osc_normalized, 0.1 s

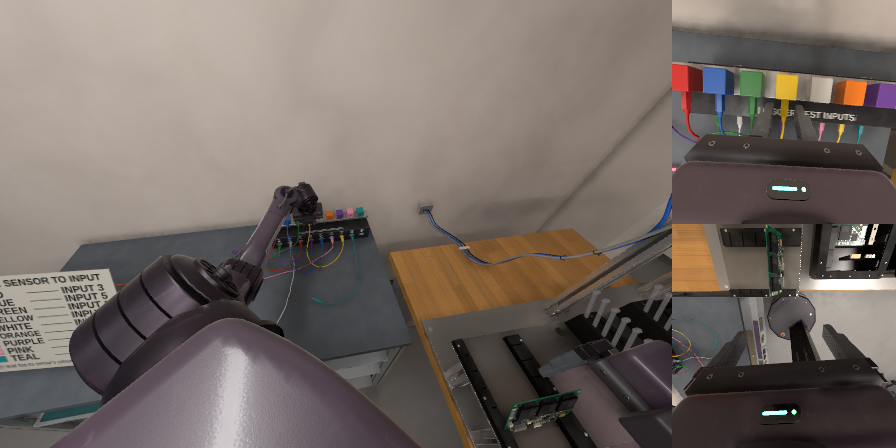R 325 -157 1248, 0 0 -100, -56 -83 0, 110. L 528 580 939, 23 28 -93, 78 -63 0, 30. Base. Head 42 45. Camera 115 56 1593, 52 47 -71, 67 -74 0

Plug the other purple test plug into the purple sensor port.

[0.000, 0.000, 0.000, 0.000, 0.000, 0.000, -1.00, -0.003, -0.003, 0.035, 0.010, -0.013, 0.000, 0.46, 0.000, 0.000, 0.000, 0.000, 0.000]
